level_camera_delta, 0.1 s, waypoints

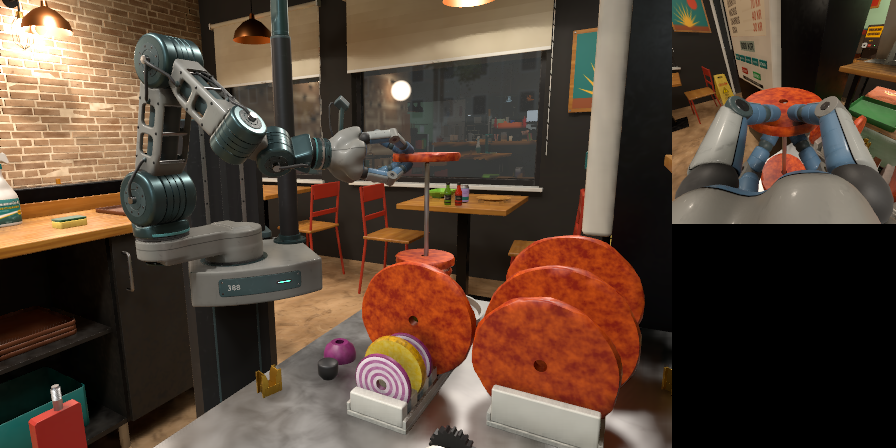R 134 40 913, 95 8 30, 16 70 -70, 20, tips 0 -19 155, 19 0 156, 0 20 155, -20 0 155. Base. Camera 382, 0 19 98, 100 3 0

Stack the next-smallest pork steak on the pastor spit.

R500511500501500500485t500527483i460499468m500462472r540499471 B500500500
